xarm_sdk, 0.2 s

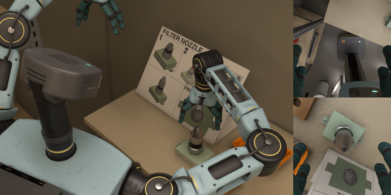R 487 -202 177, 0 0 -100, -15 99 0, 103, tips 19 -59 132, 19 60 132, -19 60 132, -19 -60 132. L 474 142 449, 0 0 -100, 0 -100 0, 112, tips 19 66 131, 19 -66 131, -19 -66 131, -19 66 131. Base. Camera -373 -413 992, 70 33 -64, 43 -90 0
right.set_servo_cartesian([487.4, -202.1, 176.6, -179.9, -0.1, -171.2])
right.set_gripper_position(784)
right.move_thumb(18.6, -59.2, 131.6)
right.move_index(18.6, 60.0, 131.7)
right.move_middle(-18.6, 60.0, 131.7)
right.move_ring(-18.6, -60.0, 131.7)
left.set_servo_cartesian([474.2, 141.8, 448.5, -180.0, 0.1, 0.1])
left.set_gripper_position(850)
left.move_thumb(18.6, 66.1, 131.0)
left.move_index(18.6, -66.1, 131.0)
left.move_middle(-18.6, -66.1, 131.0)
left.move_ring(-18.6, 66.1, 131.0)
base.move(0.0, 0.0, 0.0)

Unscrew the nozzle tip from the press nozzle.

right.set_servo_cartesian([483.5, -198.8, 130.9, -180.0, -0.1, -171.7])
right.set_gripper_position(655)
right.move_thumb(18.6, -48.5, 131.0)
right.move_index(18.6, 49.7, 131.1)
right.move_middle(-18.6, 49.7, 131.1)
right.move_ring(-18.6, -49.7, 131.1)
left.set_servo_cartesian([474.2, 141.5, 448.6, -180.0, 0.1, 0.1])
base.move(-0.1, 0.0, 0.0)
